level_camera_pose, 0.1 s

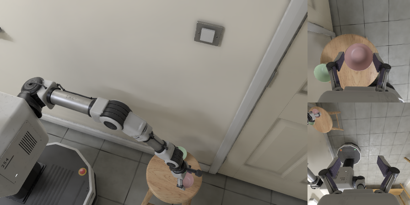R -188 707 40, 0 100 0, -32 0 -95, 96. L 150 1297 405, 32 94 -15, -43 1 -90, 77. Camera 1844, 0 84 55, 100 0 0
R453677260500600500468500405096 L537824351532594485457501410077

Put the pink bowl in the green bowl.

L536823364530594484452500412065
